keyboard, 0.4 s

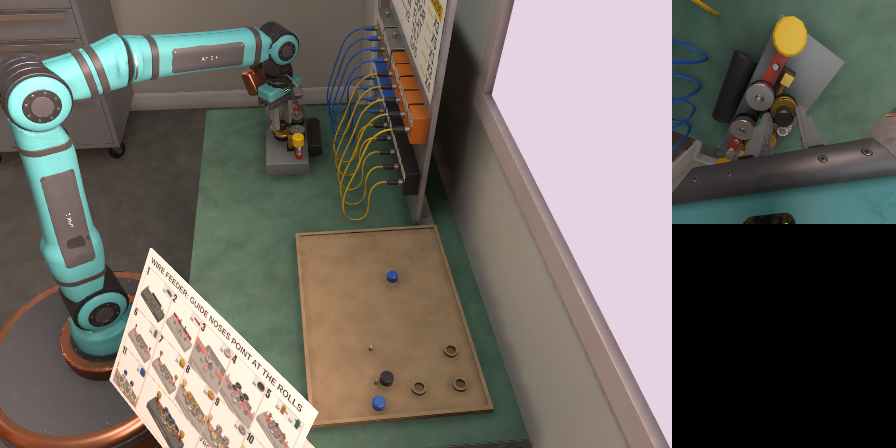R -126 916 1287, 1 100 0, -66 0 -75, 33. Base. Camera 1018, 1 71 70, 100 -2 0

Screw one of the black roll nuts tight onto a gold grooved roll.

> q32
